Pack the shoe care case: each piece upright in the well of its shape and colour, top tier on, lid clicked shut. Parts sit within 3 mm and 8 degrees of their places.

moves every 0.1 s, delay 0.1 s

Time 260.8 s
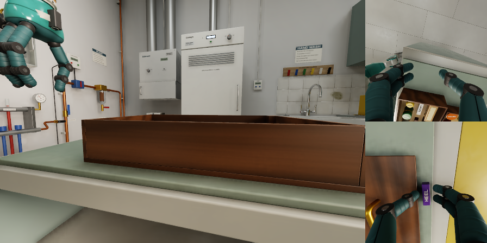C505 R644509323499600500598501479027t500478645i512522647m488521647e633447249 L430487323500600500505500600051t500535646i512467647m488467647e382452270

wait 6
Rt500502501i500498500m500498500
R499501499t500502499i500497499m500497499
R499504498t500502500i500498500m500498500
R500505499500500499500i500499500m500499500
R500505500
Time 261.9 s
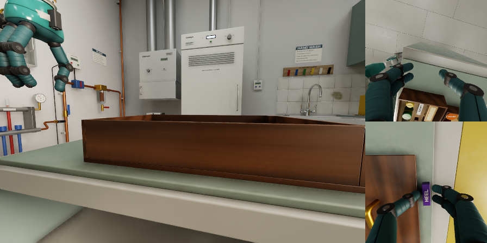C505 R644510323500600500598500479023t500480645i512519647m488519647e633447249 L430487323500600500505500600051t500535646i512467647m488467647e382452270

R500504500
R500503500
R500502500
R500502500
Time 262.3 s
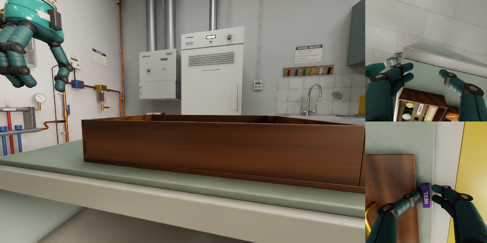C505 R644511323500600500598500479023t500480645i512519647m488519647e633447249 L430487323500600500505500600051t500535646i512467647m488467647e382452270

R501502499
R503502499
R503502499
R502502500
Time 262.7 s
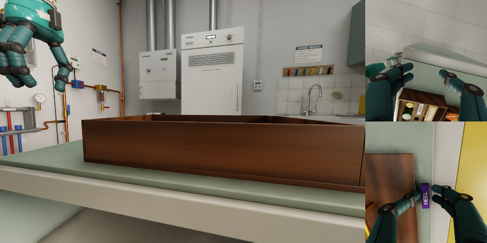C505 R645512323500600500598500479022t500480645i512519647m488519647e633447249 L430487323500600500505500600051t500535646i512467647m488467647e382452270

hold
R501501500
R501501500
hold
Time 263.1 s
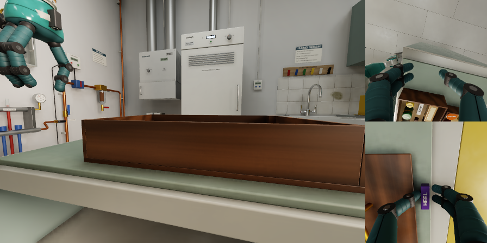C505 R645513323500600500598500479022t500480645i512519647m488519647e633447249 L430487323500600500505500600051t500535646i512467647m488467647e382452270

hold
Rt500503500i500496500m500496500
R500501500t500505500i500495500m500495500
Ri500495500m500495500
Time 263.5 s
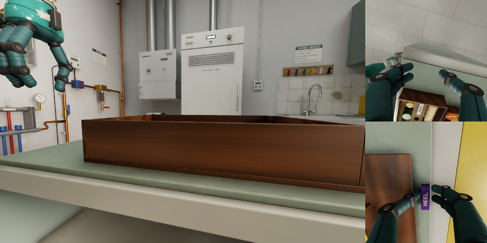C505 R645513323500600500598500479017t500482645i512517647m488517647e633447249 L430487323500600500505500600051t500535646i512467647m488467647e382452270

Rt500499500i500498500m500494500
Rt500501499m500499499
Rt500505498i500496498m500497498
Rt500509497i500494498m500496498
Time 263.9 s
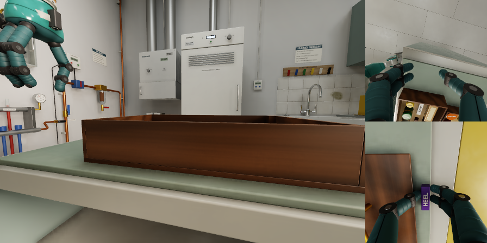C505 R645513323500600500598500479016t500483645i512516647m488515647e633447249 L430487323500600500505500600051t500535646i512467647m488467647e382452270

Rt500510497i500493498m500494498
hold
hold
R500496500t500508497i500493497
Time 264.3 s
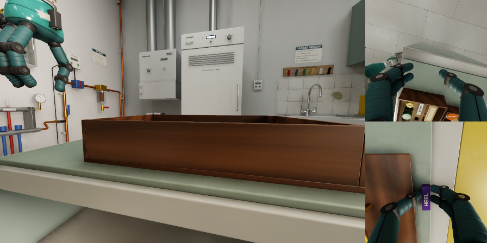C505 R645513323500600500598500479014t500484645i512515647m488515647e633447249 L430487323500600500505500600051t500535646i512467647m488467647e382452270

R500491500m500493498
R501484500
R500478500
R495473501500499500500
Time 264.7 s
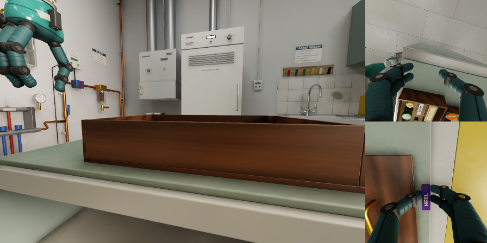C505 R645507323500600501598500479014t500484645i512515646m488515647e633447249 L430487323500600500505500600051t500535646i512467647m488467647e381452270

R490471503500496500500
R482480507499491500500
R474491511500486500500
R469497513500484499500
